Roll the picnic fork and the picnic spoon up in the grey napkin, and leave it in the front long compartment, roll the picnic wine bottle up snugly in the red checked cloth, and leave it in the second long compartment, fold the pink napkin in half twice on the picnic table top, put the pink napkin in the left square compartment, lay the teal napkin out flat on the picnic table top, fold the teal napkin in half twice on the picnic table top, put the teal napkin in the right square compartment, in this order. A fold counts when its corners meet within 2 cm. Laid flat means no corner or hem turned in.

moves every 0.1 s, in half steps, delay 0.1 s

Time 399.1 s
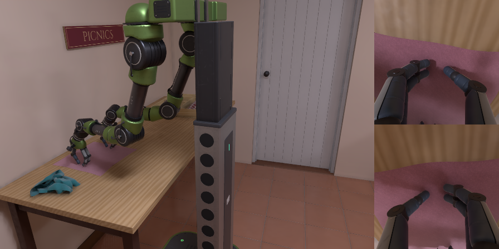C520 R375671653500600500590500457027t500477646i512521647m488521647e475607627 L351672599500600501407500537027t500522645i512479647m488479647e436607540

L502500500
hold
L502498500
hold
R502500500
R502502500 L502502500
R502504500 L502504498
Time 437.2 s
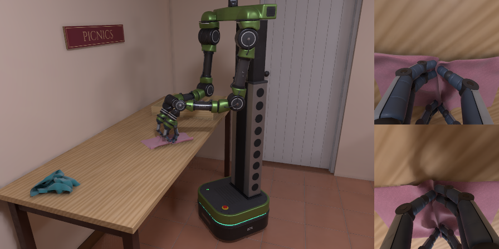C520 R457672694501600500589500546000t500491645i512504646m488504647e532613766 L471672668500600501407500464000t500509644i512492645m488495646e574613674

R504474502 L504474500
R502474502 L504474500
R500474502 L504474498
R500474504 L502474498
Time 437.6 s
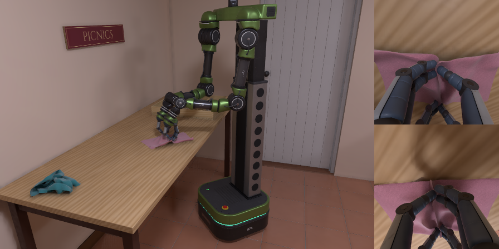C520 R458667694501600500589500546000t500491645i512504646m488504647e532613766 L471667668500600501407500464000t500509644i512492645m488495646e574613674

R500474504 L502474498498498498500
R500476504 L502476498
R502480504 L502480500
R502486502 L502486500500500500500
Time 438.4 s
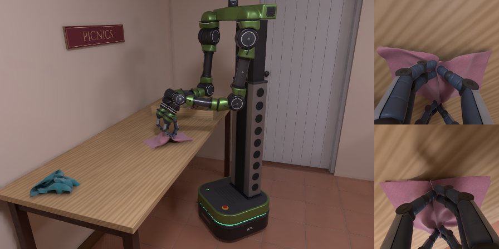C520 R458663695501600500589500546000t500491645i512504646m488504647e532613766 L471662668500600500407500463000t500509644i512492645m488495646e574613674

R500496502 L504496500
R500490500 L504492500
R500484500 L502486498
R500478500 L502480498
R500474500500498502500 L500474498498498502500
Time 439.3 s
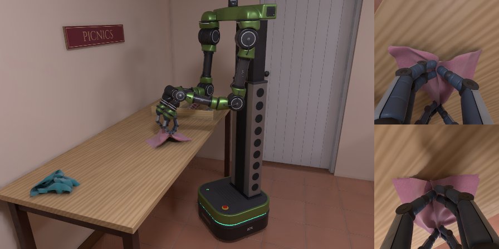C520 R457655694500600500588500547000t500491645i512504646m488504647e532613765 L471655667499600500407499462000t500509644i512492645m488495646e573613674

R498454498 L500458498
R498456500 L498456498498498502500
R498456498 L498456498
R498458500500498502500 L498456498
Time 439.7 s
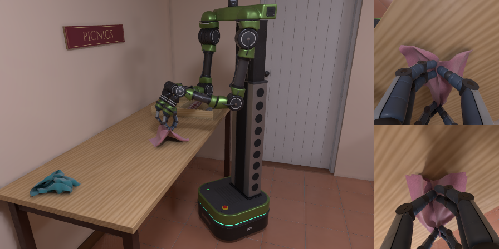C520 R457648694499600499588501548000t500491645i512504646m488504647e531613764 L471648667499600499408498461000t500509644i512492645m488495646e572612674

R498456498 L498456498
R496456498 L496456498500498502500
R492454498500500502500 L492456496
R488454496498500504500 L490454494498498502500
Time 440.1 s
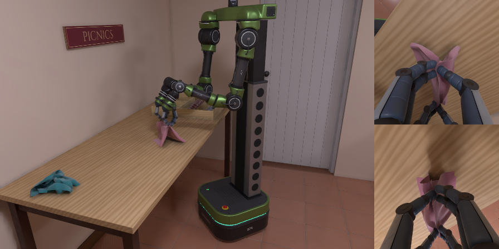C520 R456641694498600499587502549000t500491645i512504646m488504647e529612762 L470641667498600499408497461000t500509644i512492645m488495646e569612674

R484456492 L486456492498500502500
R482458490 L484458490498500504500
R480462490500500502500 L482462490
R480468488498500504500 L480466488498500504500
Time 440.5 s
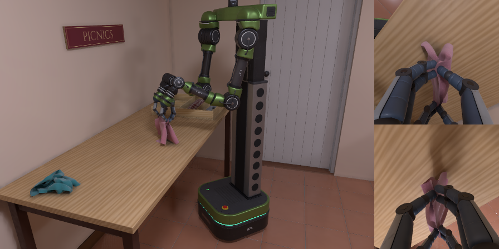C520 R453634692497600498587504549000t500491645i512504646m488504647e526611759 L467634665496600498408495461000t500509644i512492645m488495646e565611674

R480474488 L480472488
R478476488498500504500 L478476486498500504500
R474478486498500504500 L474478486498500504500
R470482486498500504500 L470482484496500504500
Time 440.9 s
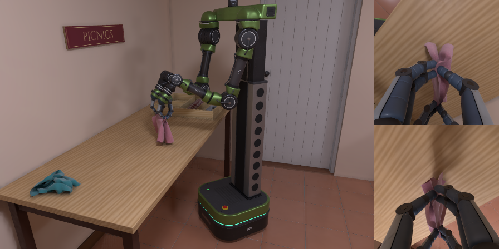C520 R449630690495600497587506549000t500491645i512504646m488504647e523610756 L463630663494600497408494461000t500509644i512492645m488495646e561610674

R466482484498502504500 L466484482496500504500
R468486484498502504500 L466488482
R470490484498500504500 L470492482498500504500
R474492486498500504500 L474494484
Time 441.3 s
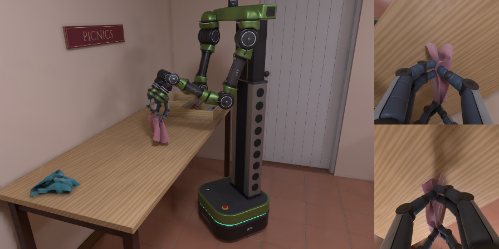C520 R443628687492600496587508548000t500491645i512504646m488504647e519609753 L457628660492600496408491461000t500509644i512492645m488495646e556609673

R478496488 L478496486
R482496490 L482496490
R486498492500500502500 L486496494498500502500
R490498496
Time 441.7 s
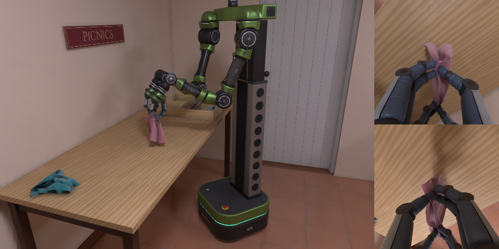C520 R439628685492600496587509548000t500491645i512504646m488504647e517608751 L453628658491600495408490461000t500509644i512492645m488495646e553608672

hold
hold
hold
hold
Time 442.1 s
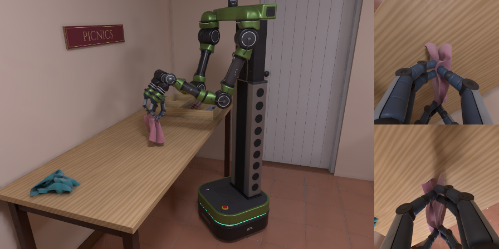C520 R438627685491600496587510548000t500491645i512504646m488504647e516607751 L452628658491599495408489461000t500509644i512492645m488495646e553608672

hold
hold
hold
hold
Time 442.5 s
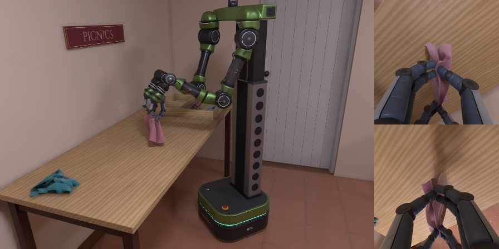C520 R438627685491600496587510548000t500491645i512504646m488504647e516607751 L452628658491599495408489461000t500509644i512492645m488495646e553608672

hold
hold
hold
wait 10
R504498504494500500500 L504494502496500498500
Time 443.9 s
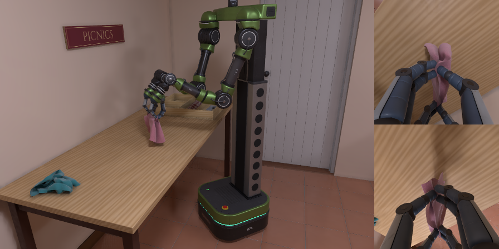C520 R438627685491600496587510548000t500491645i512504646m488504647e516607751 L452628658491599495408489461000t500509644i512492645m488495646e553608672

R504498506490500498500 L504486504490500496500
R506498510484502494500 L506478510484498494500
R508496512478502492500 L508474514480498492500
R510498514476502490500 L508472518478500492500
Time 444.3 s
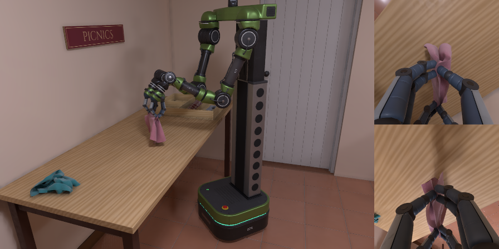C520 R439627685493599488588512547000t500492645i512504646m488504647e517608754 L453625659494599488408489462000t500509644i512492645m488495646e552607674

R510496514474502490500 L508470518476500490500
R510498514474502488500 L508470516474500490500
R512498512474502488500 L508470516474498490500
R510498512476502490500 L506470516474498490500
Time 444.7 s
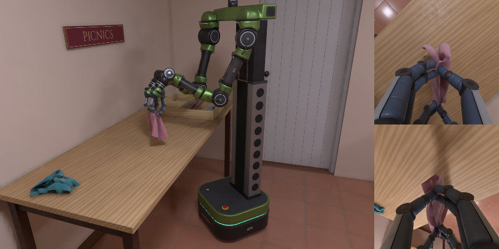C520 R441627687499596473589513544000t500492645i512505646m488504647e520610758 L454620661499596474408489463000t500509644i512492645m488495646e549606677

R510498512476502490500 L506470516476500490500
R508496510478502492500 L506474514478500490500
R506498510482500492500 L506478510484500492500
L506486506490498496500
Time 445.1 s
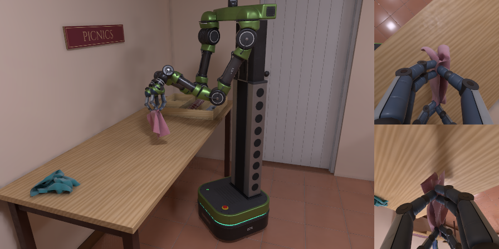C520 R442627688504592461590514542000t500492645i512505646m488504647e522611762 L455616664504592462407489464000t500509644i512492645m488495646e546604680

R504498502494500498500 L504492502494498498500
hold
hold
hold
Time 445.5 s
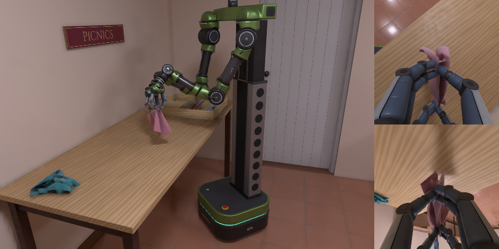C520 R442627689505591459590514541000t500492645i512505646m488504647e523611763 L455615664505591459407489464000t500509644i512492645m488494646e545604681

R502500502
hold
hold
hold
hold
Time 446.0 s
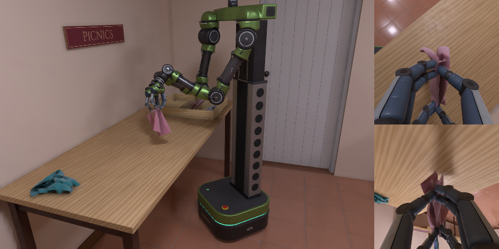C520 R442627689505591459590514541000t500492645i512505646m488504647e523611763 L455615664505591459407489464000t500509644i512492645m488494646e545604681

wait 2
R502500498 L504500496
R502504494 L504504492500500502500
R502508488 L504508488
R502510486500502502500 L504512484498500504500
R504514482 L506516480498498504500
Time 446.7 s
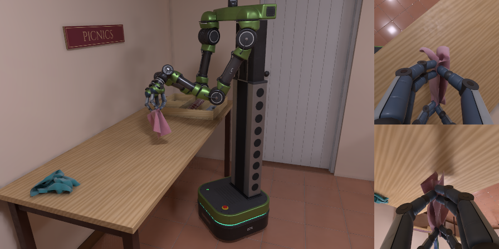C520 R442628688505591459590514541000t500492645i512505646m488504647e523611763 L455616663504591459407488464000t500509644i512492645m488494646e546604680

R506518482 L508522478498498504500
R508522482500502502500 L512526480498498506500
R510524484500502504500 L516528486498498506500
R516526488500500506500 L520530490498498508500
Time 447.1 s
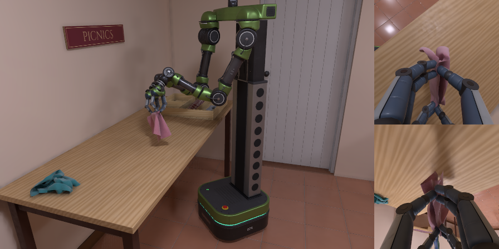C520 R443631684503591459590515541000t500492645i512505646m488504647e524611762 L456620660502591458408486463000t500509644i512492645m488494646e550606679

R520526492498500506500 L524532494
R522528494498498506500 L528532496500498506500
R524528496500498506500 L530530498500498508500
R524528496500498506500 L532530500500496508500
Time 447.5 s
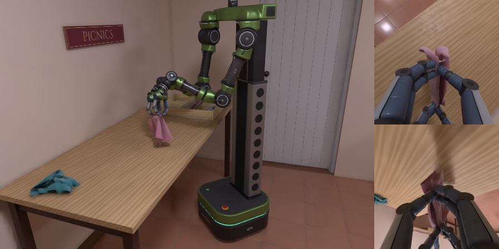C520 R446635683501591458589518541000t500492645i512505646m488504647e527612764 L459625658500591458409482462000t500509644i512492645m488495646e557609678

R522526498500498508500 L534528502500496508500
R524524500500496508500 L534526506502494508500
R526522504502494508500 L534524508502494508500
R528520508502494508500 L534522510502494508500
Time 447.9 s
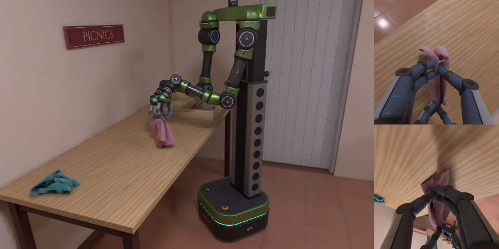C520 R449640682498591458588522543000t500492645i512505646m488504647e532613767 L464630659496591459411478460000t500509644i512492645m488495646e564611678

R530520510502494508500 L536520512502494508500
R530518512502494510500 L536522514502494506500
R530518514504494510500 L534522514502494506500
R530518514504494510500 L532524514504496508500
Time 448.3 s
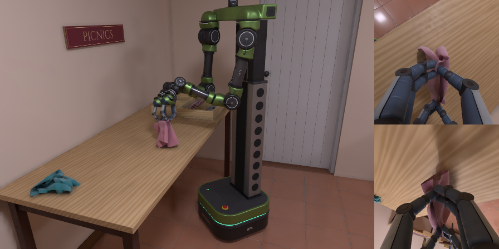C520 R454643684495591460585525546000t500492645i512505646m488504647e536613771 L470634661494591460413475457000t500509644i512492645m488495646e571612677

R530520514504496508500 L532526514504496508500
R528520514504496508500 L532526514504496508500
R528520514504496508500 L532526514504496508500
R526520514504496508500 L530526514504498508500
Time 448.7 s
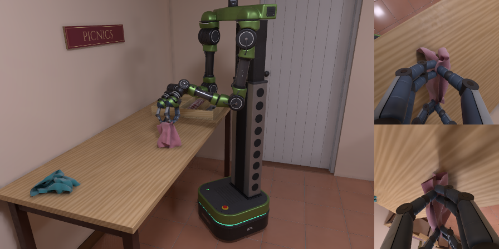C520 R458647686491592462582528549000t500492645i512505646m488504647e541614775 L475638663491592462416472454000t500509644i512492645m488495646e578613676

R526520514504498508500 L530526512504498508500
R526518514504498508500 L530526512502496508500
R528520514504498508500 L530526514502496506500
R526518514502496508500 L530526516504496506500
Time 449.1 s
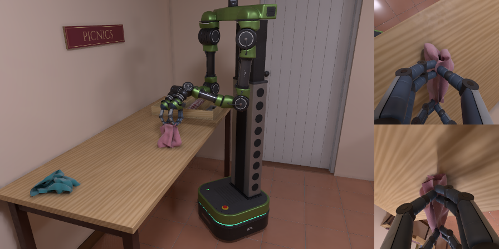C520 R462650688487592464580531551000t500492645i512505646m488504647e545613779 L479643665487592463418469452000t500509644i512492645m488495646e584614675

R528518516502496508500 L530524514504498508500
R528518516502498508500 L530526514504498508500
R530518516502498510500 L530526514502498510500
R528520516502500510500 L530526514502498510500
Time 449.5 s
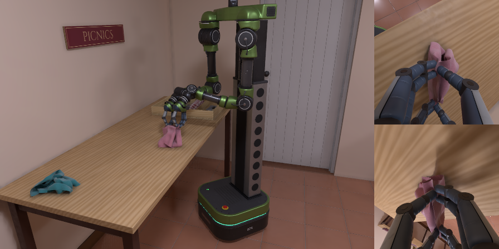C520 R467653691484592465578534553000t500492645i512505646m488504647e549613783 L484647668484592465420467450000t500509644i512492645m488495646e591614673

R530520516502500510500 L530526514502500510500
R528520516502500510500 L530526516502500510500
R528520516502500510500 L528528516502500510500
R526522516502500510500 L528528516502500508500
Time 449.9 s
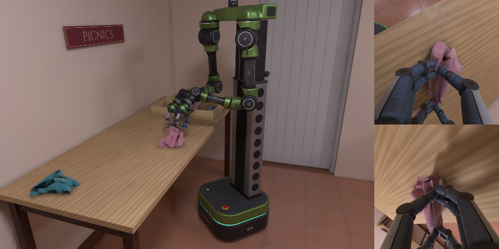C520 R471657693479592466576537553000t500492645i512505646m488504647e552612788 L489652670478592466422463450000t500509644i512492645m488495646e597613671

R526522518502500510500 L526528516502500508500
R526520518502500510500 L528526516502500510500
R528520518502500508500 L530526516502500510500
R526518518502500508500 L532528516500500510500
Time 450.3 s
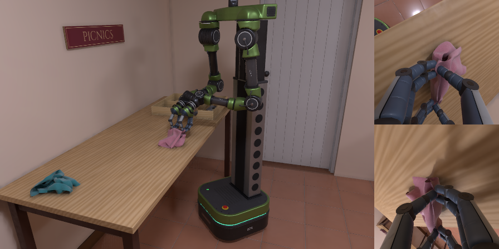C520 R475661696473591467574541554000t500492645i512505646m488504647e554611793 L493657673474591467424459449000t500509644i512492645m488495646e602612668

R526520518502500508500 L530528516500498508500
R526518518500498510500 L530528516502498508500
R526520518500498510500 L528526516502498510500
R526520518500498510500 L530526518502500510500
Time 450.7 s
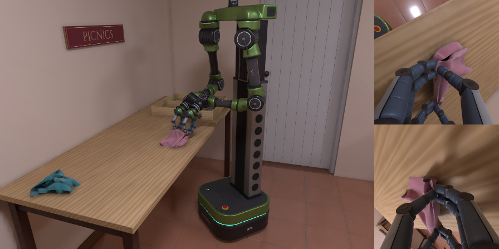C520 R479664699469590468571544555000t500492645i512505646m488504647e556609798 L497661675469589468427456448000t500509644i512492645m488494646e605611665

R526518518502500508500 L530524518500500510500
R526516516502500508500 L530520518500500508500
R524512514502500508500 L528518516502498508500
R524508512500500508500 L524516514502498506500
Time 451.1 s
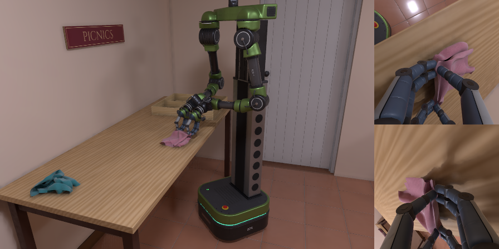C520 R483667701465588469569547555000t500492645i512505646m488504647e556608803 L502665678464588468429452448000t500509644i512492645m488494646e608610661

R522504512500500506500 L522512512502500506500
R516502508500500506500 L518508508
R512502506 L514504506500500504500
L508502504
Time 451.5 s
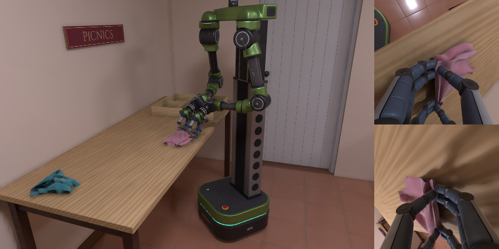C520 R487668703461587469567550556000t500492645i512505646m488504647e555607806 L505667680462587468431450447000t500509644i512492645m488495646e609610659

R504500504
R502500502
hold
hold
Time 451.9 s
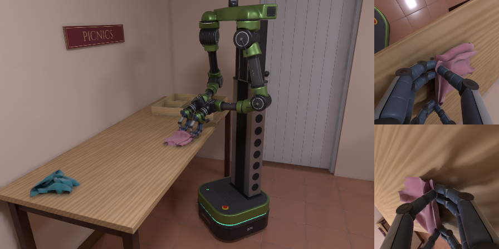C520 R487668703461587469567550556000t500492645i512505646m488504647e555607807 L506667680461586468431450447000t500509644i512492645m488494646e609610659

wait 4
Rt500511494i500492496m500491495 Lt500491495i500505497m500508496
R502498502t500500498i500503499m500503499 L502500500t500501499i500497500m500497499
Rt500488500i500515500m500515500 Lt500511501i500488501m500486500
Rt500485501i500517501m500518501 Lt500515502i500486502m500484501
Rt500485502i500516501m500516501 Lt500514502i500488501m500485501
Ri500508500 Lt500507501m500492501
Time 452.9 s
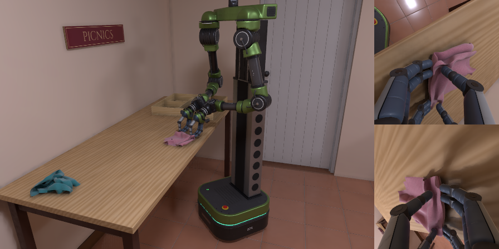C520 R487668704461587469567550556023t500479645i512519647m488519647e555607807 L506667680461586468431450447024t500521645i512480646m488480646e609610659

Rt500497500m500503500
Ri500501500 Li500499500
R502500500 L502498502
R504500502
R506498504 L506498504
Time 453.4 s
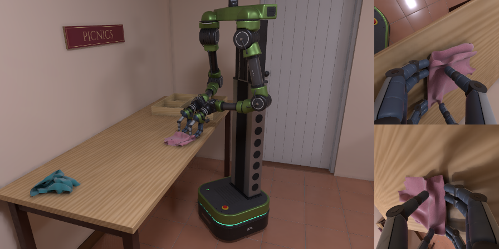C520 R487668704461587469567550556029t500476646i512523647m488523647e555607807 L506667681461586468431450447029t500524646i512477646m488477647e609610659

R508498506 L508498506
R508496506 L510498508
R510496508 L510496508
R512492512 L514492510
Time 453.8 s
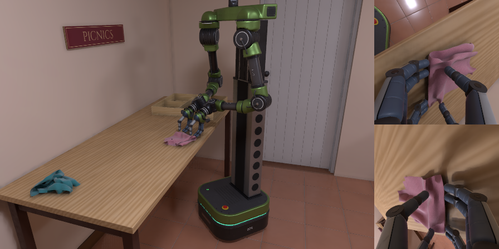C520 R489667704461587469567550556029t500476646i512523647m488523647e555606808 L507667681461586468431450447029t500524646i512477646m488477647e608610658

R516488516 L516488512
R520482518 L518484516
R520476516 L518478516
R516472512502502498500 L514474512502502498500
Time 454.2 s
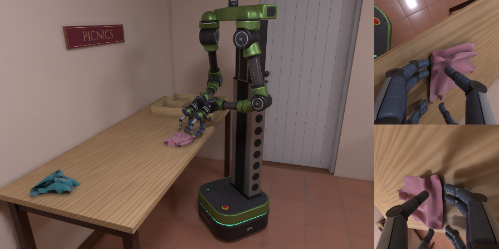C520 R491665707461587469567550556029t500476646i512523647m488523647e555605812 L510665683461586468432450447029t500524646i512477646m488477647e608609656

R508470506504504494500 L508472504506504494500
R498470502506508490500 L500472496508506488500
R490470500508510486500 L494472490510508486500
R484470502510510484500 L488470484510510484500
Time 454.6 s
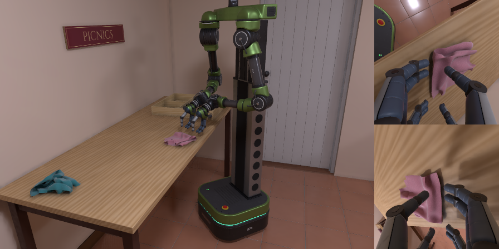C520 R492661708463589472570546555029t500476646i512523647m488523647e555605812 L511661684464589472428454448029t500524646i512477646m488477647e610609655

R480470502512510482500 L484470476510510484500
R474468504512510482500 L478468468510510484500
R466468502510510484500 L474468460512510484500
R458468502510512484500 L467466452512510486500
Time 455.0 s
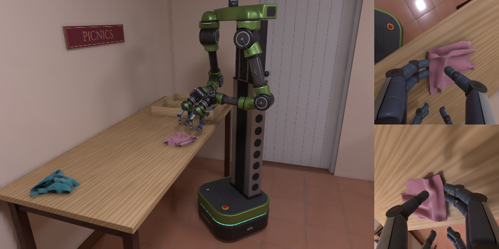C520 R489656709471593479577535553029t500476646i512523647m488523647e557607806 L508656680471594479421465449029t500524646i512477646m488477647e614609661

R450466501510512484500 L461464446510510486500
R444468499512512484500 L457464440510510486500
R436468499512512484500 L451464433510510486500
R434470497510510484500 L451468431510510486500
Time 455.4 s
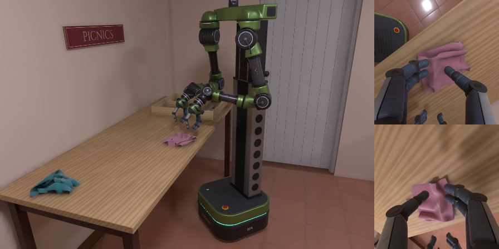C520 R480651709479597487584525549029t500476646i512523647m488523647e554611794 L502651672479597487416476452029t500524646i512477646m488477647e611610670

R436472497508510486500 L451472435508508488500
R446476497508508490500 L457478446506508490500
R458480496506506492500 L468484458504506492500
R474486498 L480490472
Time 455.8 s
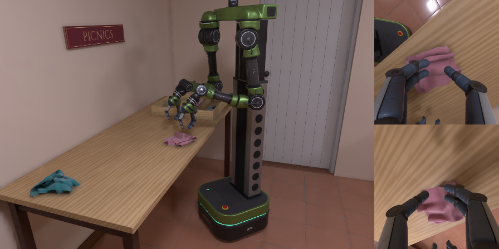C520 R470646708486599492588516545029t500476646i512523647m488523647e548613783 L494646661486599493412484455029t500524646i512477646m488477647e601613675

R486490498 L490494486502502498500
hold
hold
L502498500
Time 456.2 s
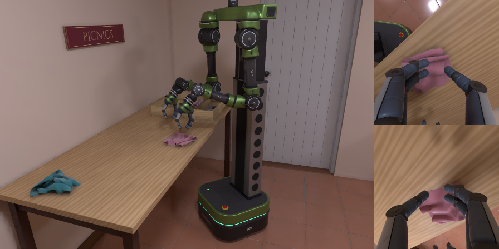C520 R467645708488599493588514545029t500476646i512523647m488523647e547613781 L492646659487599494411486456029t500524646i512477646m488477647e598613675

R502500502
hold
B499504496
B498510489
B498518481
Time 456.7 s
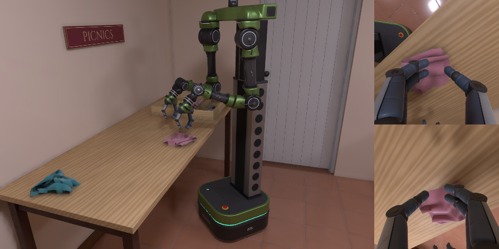C520 R468645709488599493589514544029t500476646i512523647m488523647e549613780 L492645659488599494411486457029t500524646i512477646m488477647e599613673

B497525473
B496531466
B495537460
B495543453
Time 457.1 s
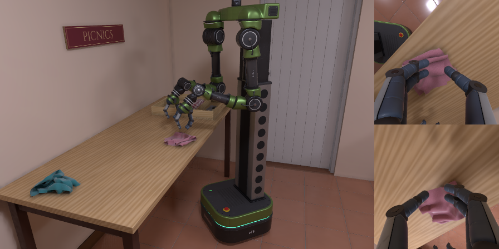C520 R472645709487599494592514536029t500476646i512523647m488523647e560613772 L492645657487599495407486465029t500524646i512477646m488477647e599613660

B494548447
B494553442
B494558437
B494561433
